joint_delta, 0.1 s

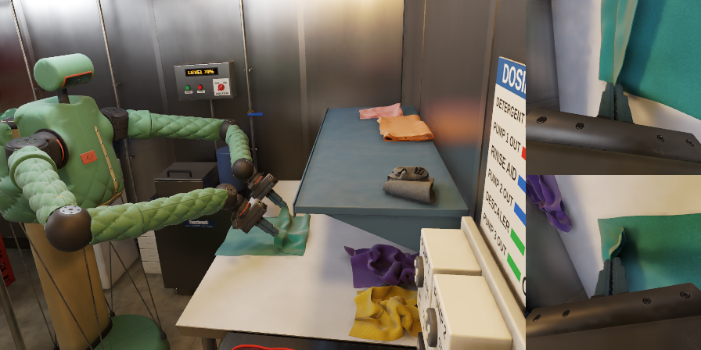R joints 81 40 -95 104 -145 56 -20, 907 -97 959, 73 17 -67, -65 -15 -75, 2. L joints 74 42 -87 109 30 -68 -16, 878 124 959, 74 -4 -67, -67 3 -74, 2. Torso joints 706. Base. Camera 1308 -1340 1646, -30 89 -34, 95 30 -8

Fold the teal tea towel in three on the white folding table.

R493503500511488505509498 L494502499508492497506501 B500500500
